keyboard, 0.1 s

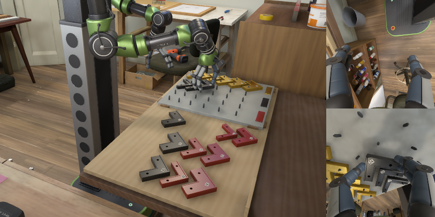R 193 469 1085, 0 100 0, -78 0 -62, 67, tips 0 -43 145, 12 39 146, -12 45 147. L -5 502 1381, 19 96 -19, -76 27 59, 126, tips 0 75 145, 12 -74 147, -12 -74 147. Base. Camera 1420, 2 48 88, 100 -3 0

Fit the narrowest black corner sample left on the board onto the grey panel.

R> a1 f5 x14
